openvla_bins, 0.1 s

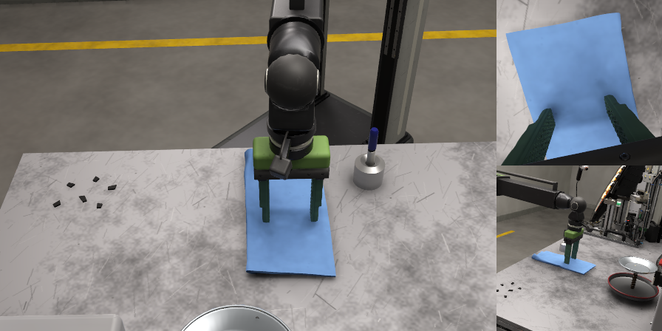R 68 75 982, 4 73 68, -100 2 3, 66. Camera 756, -4 -73 -68

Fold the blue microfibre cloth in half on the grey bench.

128 125 126 128 128 128 153
